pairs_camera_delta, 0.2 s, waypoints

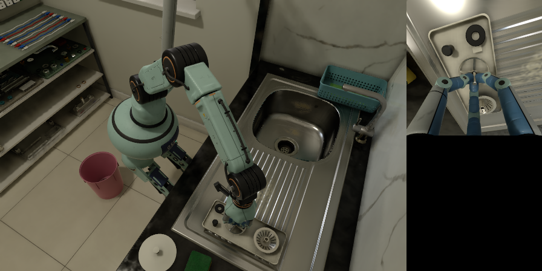R 110 275 860, 1 64 77, 96 -22 18, 0, tips 0 -10 146, 8 6 146, -4 2 145. Base. Camera 1714, -1 -64 -77

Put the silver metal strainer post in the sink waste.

position x=-1 y=-6 z=-7 grip=+1 thumb thumb_x=+0 thumb_y=+13 thumb_z=-7 index index_x=-16 index_y=-12 index_z=-11 middle middle_x=+13 middle_y=-7 middle_z=-9 | base forward=+0 left=+0 turn_left=+0.0
